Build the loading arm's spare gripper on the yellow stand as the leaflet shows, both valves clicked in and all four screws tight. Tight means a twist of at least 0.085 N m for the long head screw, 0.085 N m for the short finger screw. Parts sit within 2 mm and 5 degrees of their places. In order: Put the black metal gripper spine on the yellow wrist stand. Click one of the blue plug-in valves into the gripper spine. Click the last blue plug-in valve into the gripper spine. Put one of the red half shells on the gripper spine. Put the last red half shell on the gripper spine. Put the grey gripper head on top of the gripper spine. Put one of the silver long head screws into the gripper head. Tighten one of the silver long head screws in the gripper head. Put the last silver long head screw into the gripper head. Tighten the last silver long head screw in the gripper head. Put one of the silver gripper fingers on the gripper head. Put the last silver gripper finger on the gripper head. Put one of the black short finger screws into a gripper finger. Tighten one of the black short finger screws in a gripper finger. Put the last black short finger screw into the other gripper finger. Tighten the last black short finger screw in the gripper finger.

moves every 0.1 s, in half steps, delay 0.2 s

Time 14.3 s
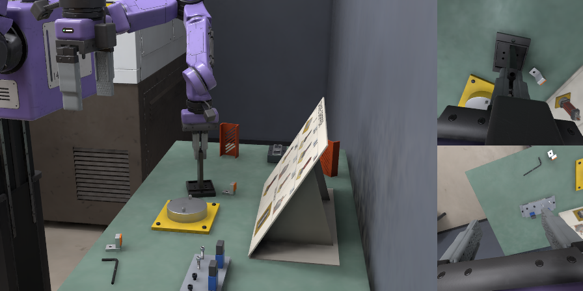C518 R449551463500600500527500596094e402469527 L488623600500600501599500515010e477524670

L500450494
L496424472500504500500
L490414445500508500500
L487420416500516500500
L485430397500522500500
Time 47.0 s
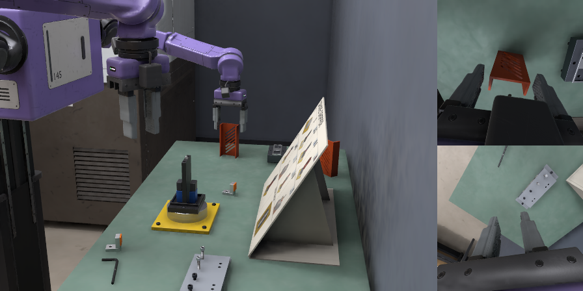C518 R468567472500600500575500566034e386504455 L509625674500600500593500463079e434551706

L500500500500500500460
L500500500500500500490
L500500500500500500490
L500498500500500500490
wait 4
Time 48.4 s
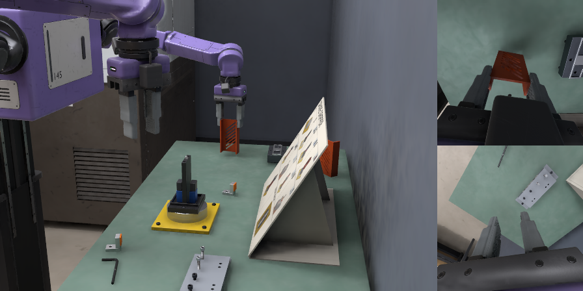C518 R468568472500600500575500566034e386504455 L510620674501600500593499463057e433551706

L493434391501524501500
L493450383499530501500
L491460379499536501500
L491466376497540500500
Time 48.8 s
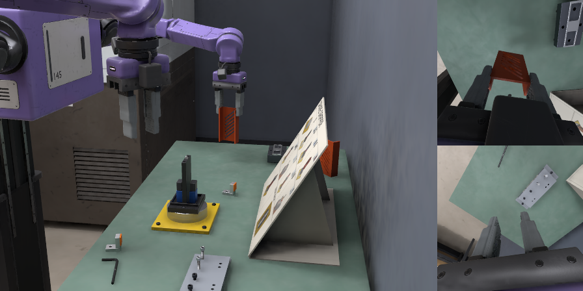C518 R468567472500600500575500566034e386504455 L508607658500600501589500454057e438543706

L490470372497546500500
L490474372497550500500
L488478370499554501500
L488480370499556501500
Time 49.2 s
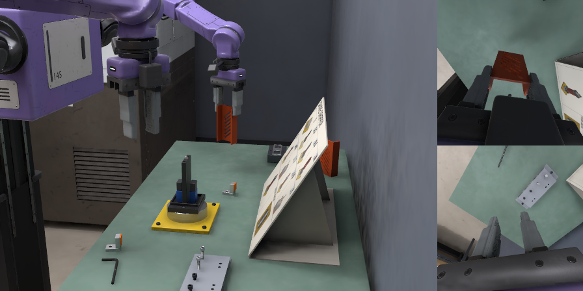C518 R468567472500600500575500566034e386504455 L507601637500600501574501433057e451524698

L489482369497556500500
L489484369497556500500
L488486370497556500500
L487488369497556500500
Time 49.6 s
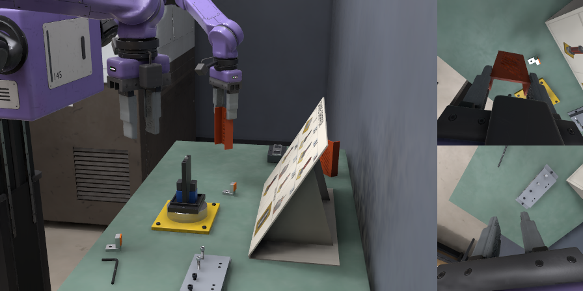C518 R468568472500600500575500566034e386504455 L505598614500600501548501412057e464513683

L487490369497554500500
L485492368497550500500
L484496369497546500500
L481500369497542500500
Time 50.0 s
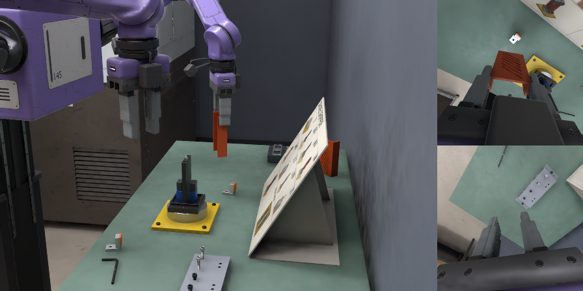C518 R468568472500600500575500566034e386504455 L502596592500600501517501402057e474509666

L480506371497536500500
L473516375499530499500
L467528384499522499500
L460546413499514499500
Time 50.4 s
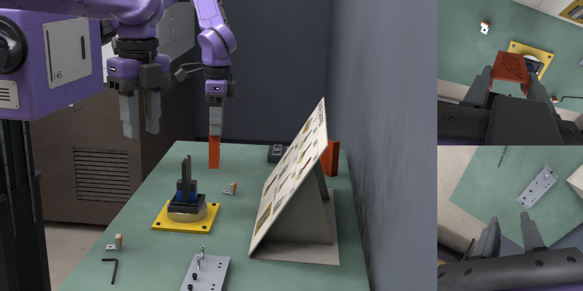C518 R468568472500600500575500566034e386504455 L499596569499600501493501400057e480509647

L458556445
L461556478
L469548496497502500500
L482530502
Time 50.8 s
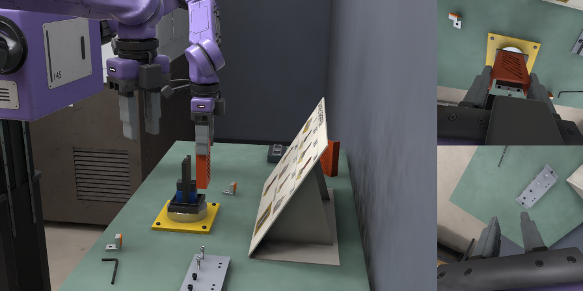C518 R468568471500600500575500566034e386504455 L492604555500600501485501401057e482513631

hold
hold
hold
hold
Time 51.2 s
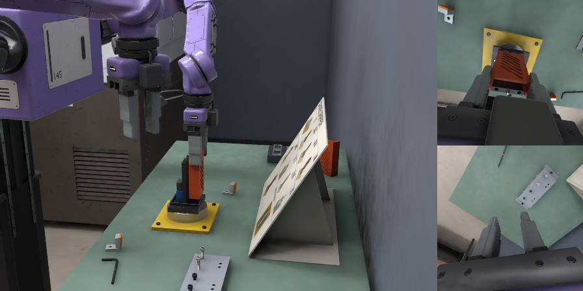C518 R468567472500600500575500566034e386504455 L489609555500600500484500401057e483516630

L494502500
L489506501
L489510501
L493508499
L499506499
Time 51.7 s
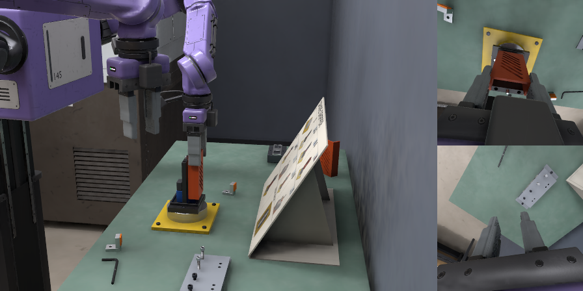C518 R468568472500600500575500566034e386504455 L488609555500600500484500401057e483516630

L500502500
hold
hold
hold
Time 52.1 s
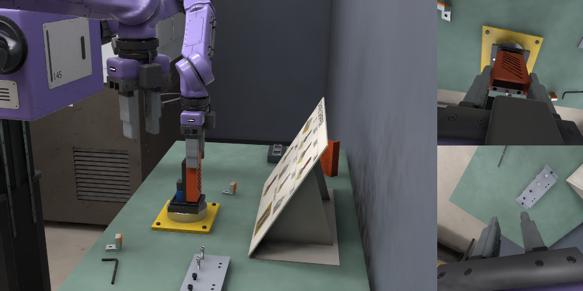C518 R468568472500600500575500566034e386504455 L487611555500600500484500401057e483517629

L500504500
L500508500
L500512500
L500512500
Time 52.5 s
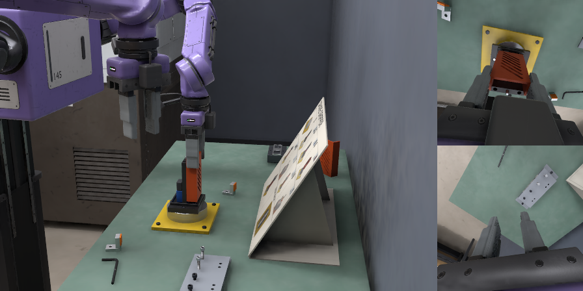C518 R468568472500600500575500566034e386504455 L487611555500600500484500401057e483517629

L500512500
L500512500
hold
hold
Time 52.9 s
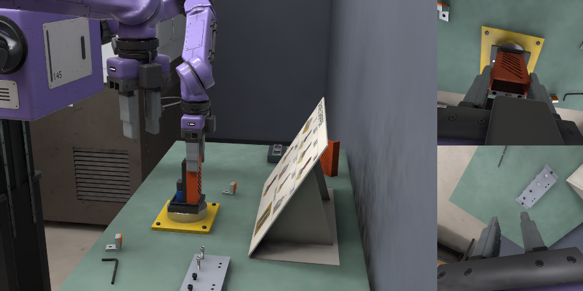C518 R468568472500600500575500566034e386504455 L487613555500600500484500401057e483518629

L500504500500500500515
hold
hold
R500500500
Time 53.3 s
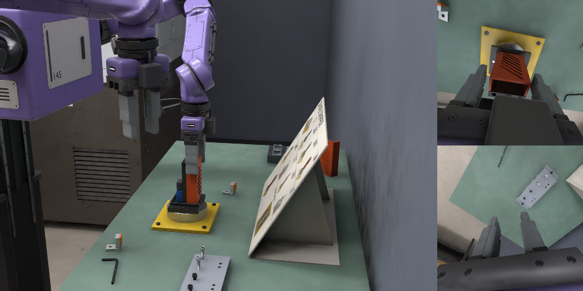C518 R468568472500600500575500566034e386504455 L487614555500600500484500401072e483518629

hold
hold
L499478501
L500456500
L500436500
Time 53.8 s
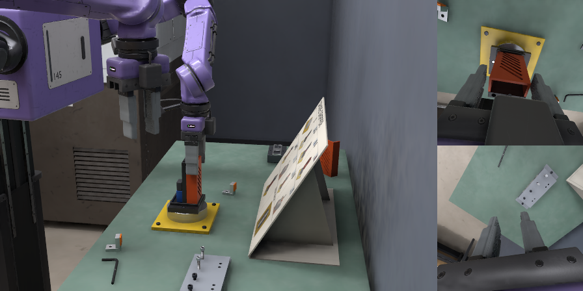C518 R468568472500600500575500566034e386504455 L487614555500600500484500401072e483519628

L500434500
L500440500
L500454500
L500472500
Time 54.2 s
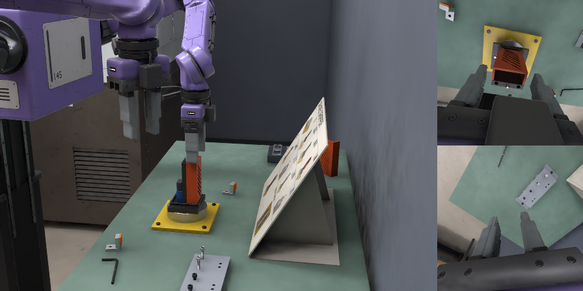C518 R468568472500600500575500566034e386504455 L487605555500600500484500401072e482514631

hold
hold
hold
B501500500
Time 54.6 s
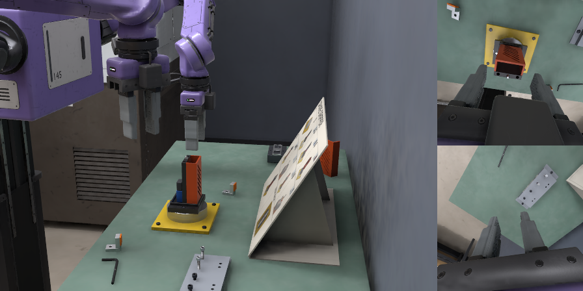C518 R468568472500600500575500566034e386504455 L487599555500600500484500401072e481511632

B509500500
B522500500
B532500500
B531500500
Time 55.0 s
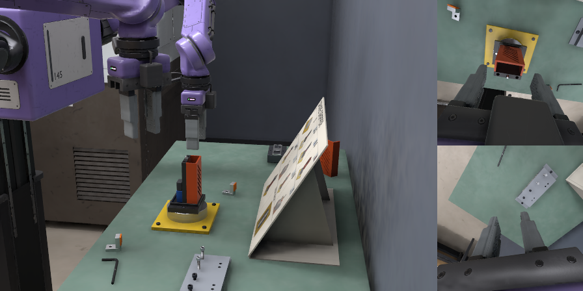C518 R469567471501600500575500566034e388504455 L488598554500600500484500401072e482511632

B520500500
hold
hold
hold
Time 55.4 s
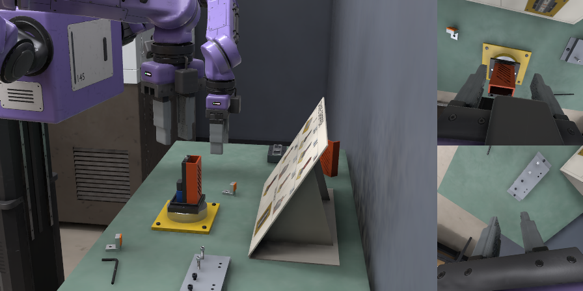C518 R483569467499600500575500566034e398504452 L502600551499600501484500401072e493511628

hold
hold
hold
hold
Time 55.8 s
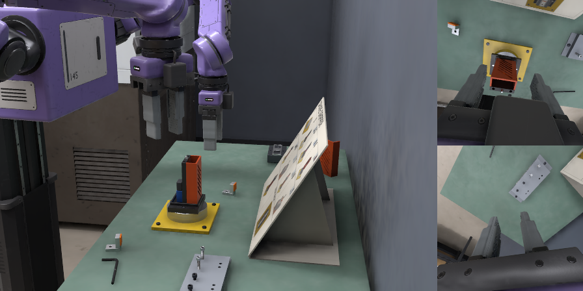C518 R479567469501600500575500566034e398504452 L498598552501600500484500401072e493511628

hold
hold
hold
hold
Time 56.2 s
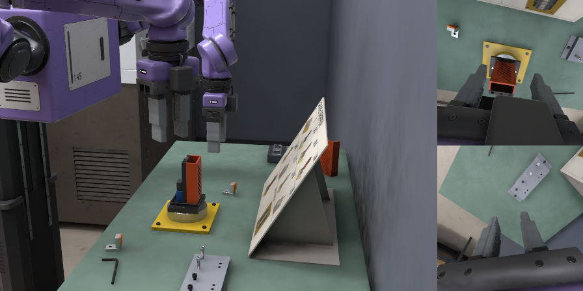C518 R480568468500600500575500566034e399504452 L499599551500600500484500401072e493511628

hold
L521502522500498500508
L539502546
L559502578500494500500
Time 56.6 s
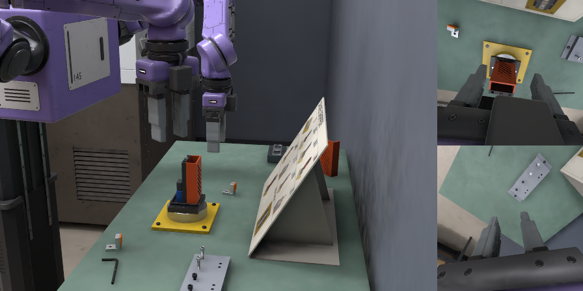C518 R481568468500600500575500566034e398504452 L500599551500600500484500401072e493511628

L570502599499490499500
L575502611500486497500
L572500617501482496500
L571498618501478496500
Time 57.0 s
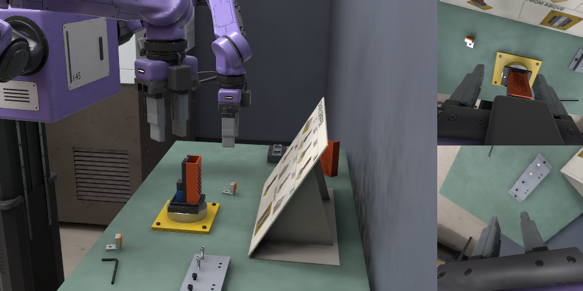C518 R480568468500600500575500566034e398504452 L510599565500600500488500401080e493511638

L568496618501474496500
L571496618501472493500
L574496618501470493500
L579498615501468493500
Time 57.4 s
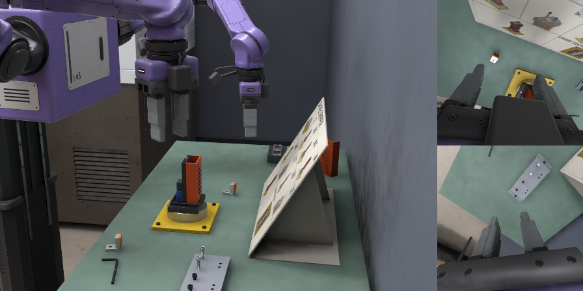C518 R480568468500600500575500566034e398504452 L522599585503600500501500400080e490511655

L583498611503466494500
L587498606503466494500
L594498602504468493500
L601500594504468493500
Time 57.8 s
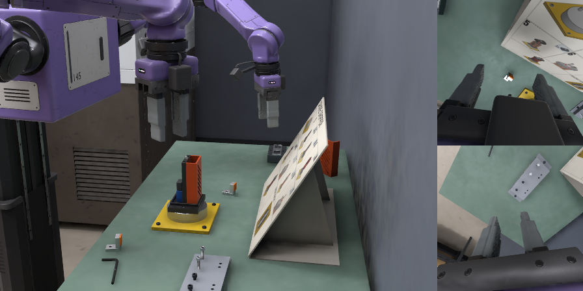C518 R480568468500600500575500566034e398504452 L536599605507600501521500402080e486513666

L606504588504470493500
L614510579503472494500
L620514571503476494500
L623522558504480496500
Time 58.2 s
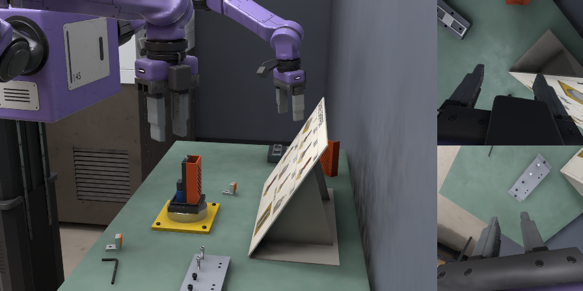C518 R480568468500600500575500566034e398504452 L554599621510599504539500408080e486516669

L621532545504482496500
L608546530501488496500
L587556517501492496500
L554558506
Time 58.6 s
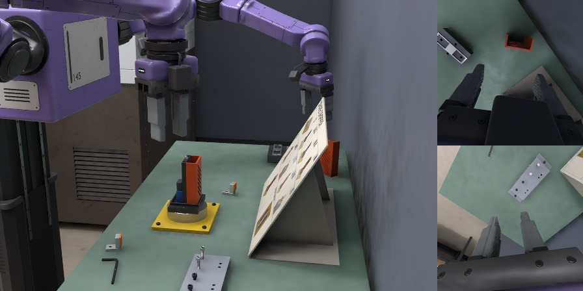C518 R480568468500600500575500566034e398504452 L575603632510599507550501413080e493523659

L527552500
L508534497
L503518497
hold
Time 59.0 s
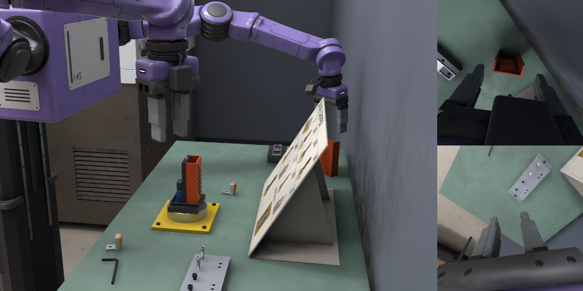C518 R481568468500600500575500566034e398504452 L584613633511599507552501415080e498536646

hold
hold
hold
hold
L496514502
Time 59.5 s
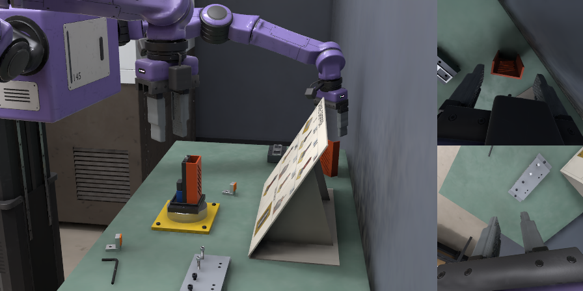C518 R480568468500600500575500566034e398504452 L584614633512599507552500415080e498538645

L494530503499502499500
L492544503
L494548503
L496542502500502500500
L500532500
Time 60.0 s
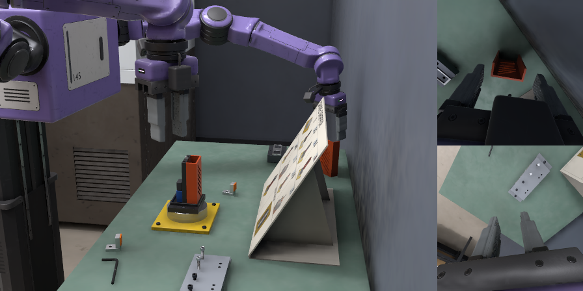C518 R480568468500600500575500566034e398504452 L583618633512599507551500414080e498539646

L500520500
hold
hold
hold
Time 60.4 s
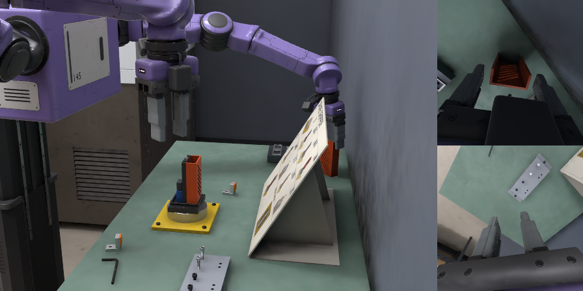C518 R480568468500600500575500566034e398504452 L583624633512599507551500414080e498543645

L500500500500500500460
L500498500500500500460
L499500499500500500460
L500500500500500500490
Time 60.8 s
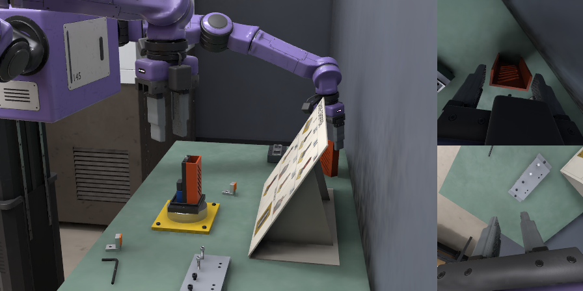C518 R480568468500600500575500566034e398504452 L583625634512599507551500414060e498543645

L500500500500500500490
L500498500500500500490
hold
hold
L500500500
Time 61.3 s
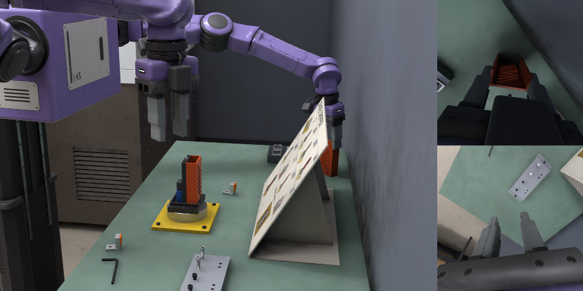C518 R480568468500600500575500566034e398504452 L583625633512599507551500414057e498543645

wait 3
L497474500
L493446499
L466424496
L433420491500502500500
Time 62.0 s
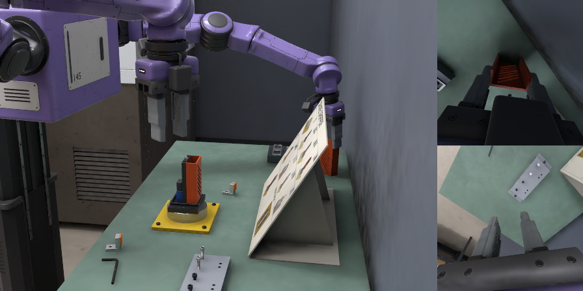C518 R481568468500600500575500566034e398504452 L583623633512599507550500414057e498543645

L401430481500506500500
L384442473499510501500
L374454467500514503500
L372462462499516504500e448444566
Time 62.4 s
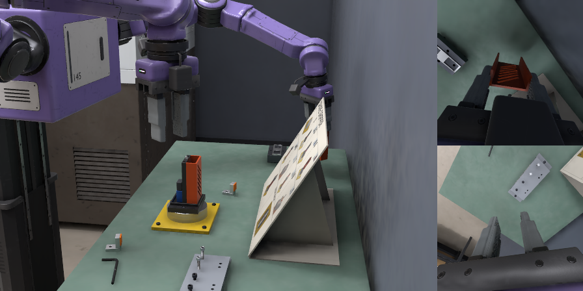C518 R480568468500600500575500566034e399504452 L571610631514599507549499413057e494528659

L372468457500518503500e452452553
L373472452500520503500e457464545
L374476448500522503500e462476539
L375478444500524503500
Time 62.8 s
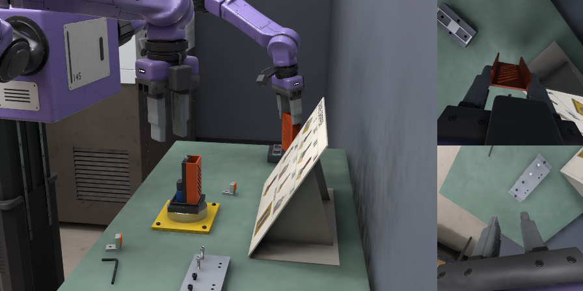C518 R480568468500600500575500566034e399504452 L550603625514599505540499408057e484517672

L378480441500526503500
L379482436500526503500
L382484431500526503500
L385484428500526503500
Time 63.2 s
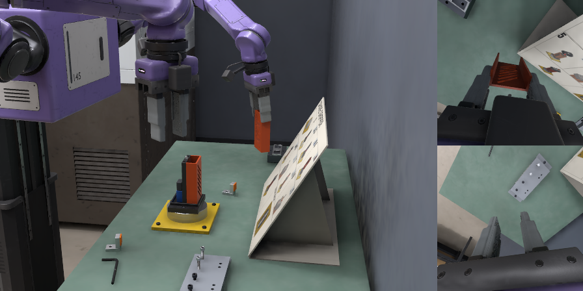C518 R480568468500600500575500566034e399504452 L528599615514599503526500403057e478513678

L386486423499526501500
L387488422499526501500
L391490418499526501500
L395492413501526501500
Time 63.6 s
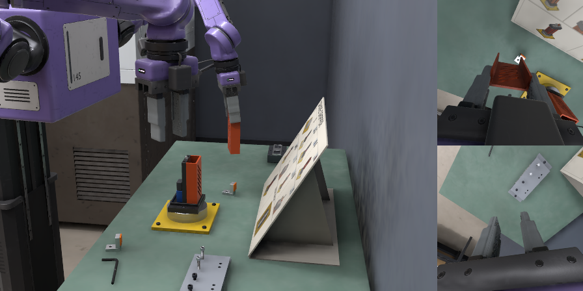C518 R480568468500600500575500566034e399504452 L508596603514599501511500401057e477509676

L398496407501524501500
L402500403499522501500
L406502398499518501500
L411506395499516501500
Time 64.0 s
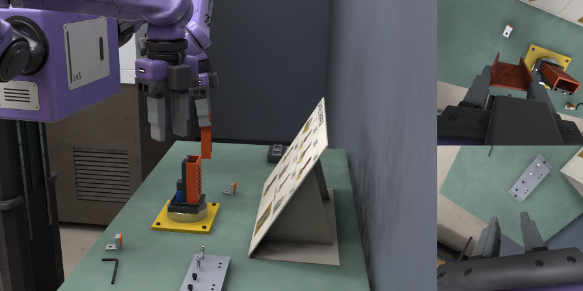C518 R480568468500600500575500566034e399504452 L490595588514599500496501400057e482504665

L421514391499514501500
L432526387497512503500
L460542401
L489556425
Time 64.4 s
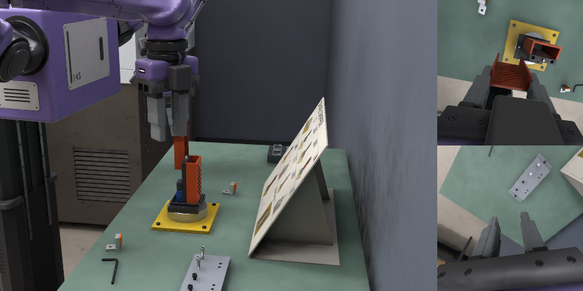C518 R480568468500600500575500566034e399504452 L475597570514599499487501401057e488502644

L513560455497502500500
L523552478
L518534492
hold
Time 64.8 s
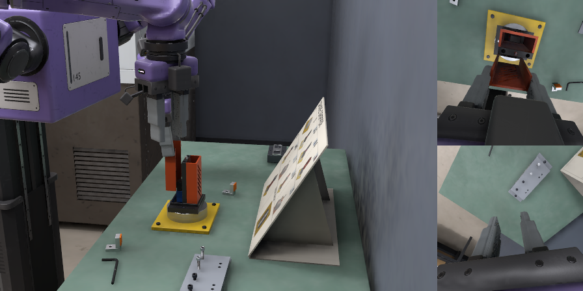C518 R480568468500600500575500566034e398504452 L473606558513599498484500401057e491507627

hold
hold
hold
L507504498
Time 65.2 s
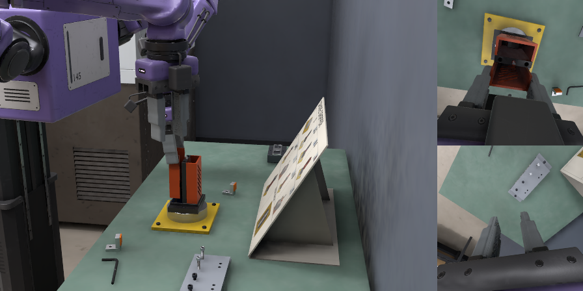C518 R480568468500600500575500566034e398504452 L475609557513599497484500401057e492509625

L511508497
L510510498
L504508498
hold
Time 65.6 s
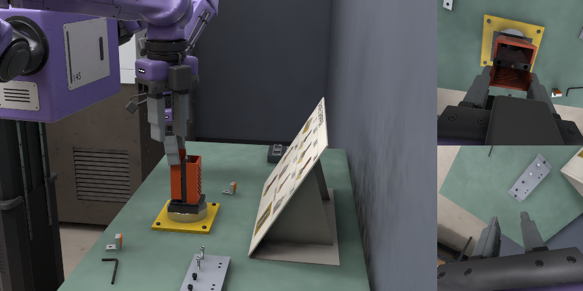C518 R480568468500600500575500566034e398504452 L476610557513599497484500401057e492510625

hold
hold
L501504501
L501506501
L501510501
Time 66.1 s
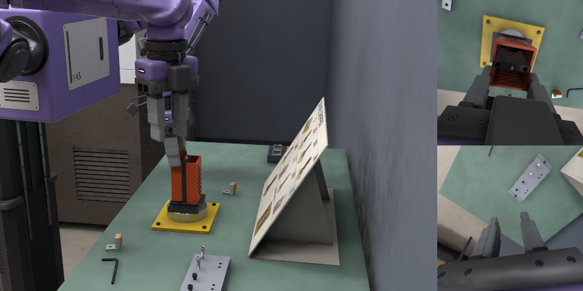C518 R480568468500600500575500566034e398504452 L476610556513599497484500401057e493510625

L501510501
L501512501
L501512501
hold
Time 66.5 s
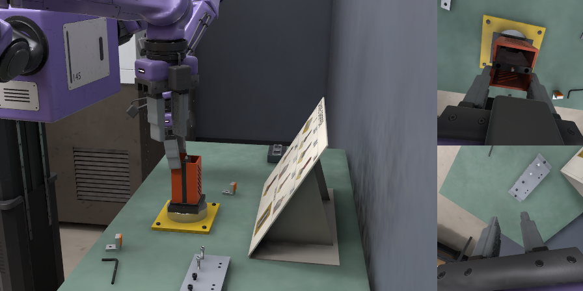C518 R480568468500600500575500566034e398504452 L477612557513599497484500401057e493511624

hold
hold
L500502500500500500515
hold
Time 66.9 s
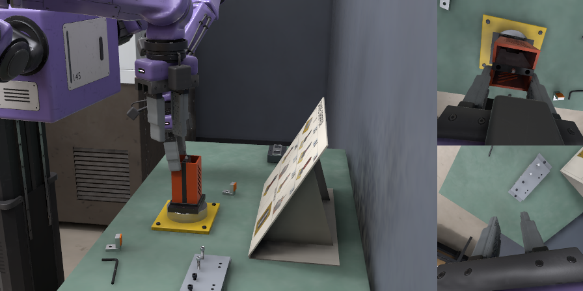C518 R480568468500600500575500566034e398504452 L477613557513599497484500401057e493512624

hold
L500500500
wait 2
L500472500
L502446504
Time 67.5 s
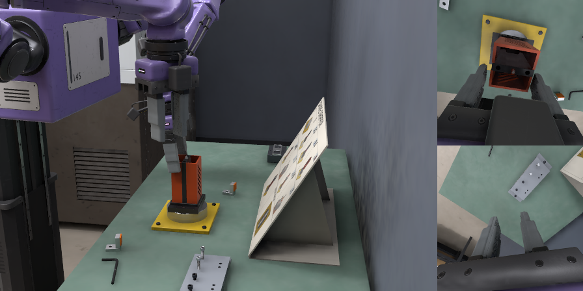C518 R480568468500600500575500566034e398504452 L477613557513599497484500401072e493512624

L517422526500496500500
L532422554501492501500
L552440582500486503500
L564466602500478503500
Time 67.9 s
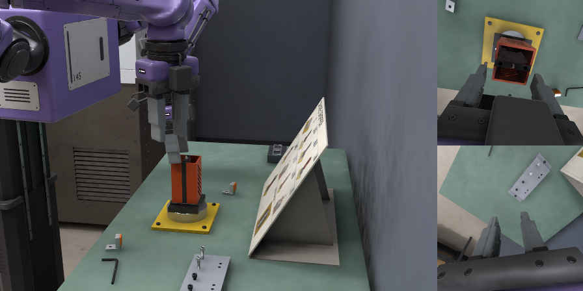C518 R480568468500600500575500566034e398504452 L477606558514599497485499401072e492508628

L573488613502468504500
L575500617502462504508
L575508617502454504500
L572512617502448504500
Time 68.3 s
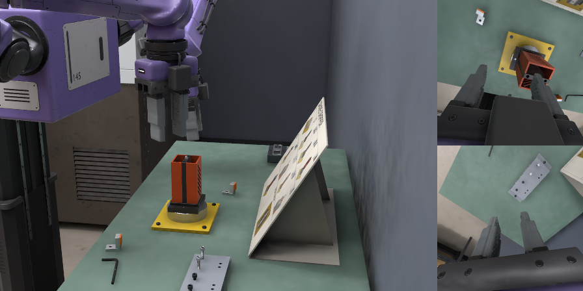C518 R480568468500600500575500566034e398504452 L488598573512599498496499400072e489504648

L572516617502444504500
L572518617502440504500
L574522615500438506500
L574526615500434506500
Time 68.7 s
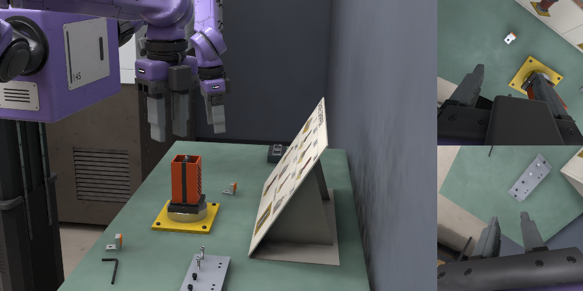C518 R480568468500600500575500566034e398504452 L501600593509600502525499403080e483508667

L574528615499434504500
L574530615499434504500
L572532614497436503500
L572534614497436503500
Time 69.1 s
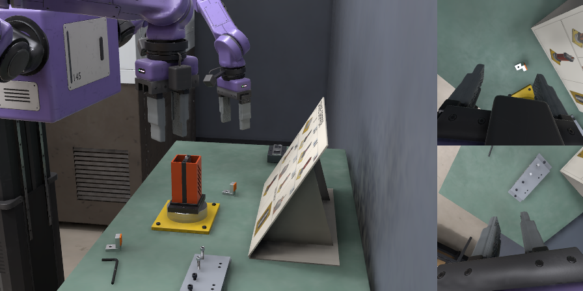C518 R480568468500600500575500566034e398504452 L514603613505600503559500420080e477514680

L573536613499440501500
L573540613499442501500
L572542611499448501500
L570546610499454501500
